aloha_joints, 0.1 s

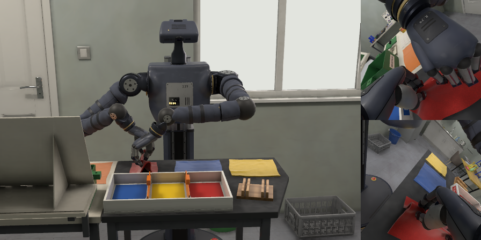R joints 6 52 -13 142 83 -85 -34, 286 -165 59, 0 1 -100, 1 100 1, 0, tips 16 43 122, 20 58 126, 4 57 125, -12 52 122, -27 53 109. L joints 81 7 -94 97 81 -49 -1, 399 -168 61, 0 0 -100, 1 100 0, 0, tips 16 -43 122, 20 -59 125, 4 -54 124, -12 -51 121, -28 -53 109. Torso joints 681. Base. Camera 2064 -86 661, -97 4 -25, 5 100 -1
[1.418, 0.124, -1.637, 1.687, 1.415, -0.858, -0.012, 0.00, 0.016, -0.043, 0.122, 0.020, -0.059, 0.125, 0.004, -0.054, 0.124, -0.012, -0.051, 0.121, -0.028, -0.053, 0.109, 0.098, 0.902, -0.222, 2.480, 1.441, -1.490, -0.585, 0.00, 0.016, 0.043, 0.122, 0.020, 0.058, 0.126, 0.004, 0.057, 0.125, -0.012, 0.052, 0.122, -0.027, 0.053, 0.109, 0.681, 0.000, 0.000, 0.000]

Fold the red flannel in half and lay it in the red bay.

[1.439, 0.124, -1.609, 1.673, 1.456, -0.885, -0.037, 0.00, 0.019, -0.068, 0.109, 0.020, -0.041, 0.118, 0.005, -0.046, 0.121, -0.012, -0.052, 0.121, -0.028, -0.053, 0.109, 0.173, 0.899, -0.225, 2.474, 1.488, -1.523, -0.548, 0.00, 0.019, 0.068, 0.109, 0.020, 0.038, 0.117, 0.005, 0.048, 0.121, -0.012, 0.052, 0.122, -0.027, 0.054, 0.109, 0.681, 0.000, 0.000, 0.000]
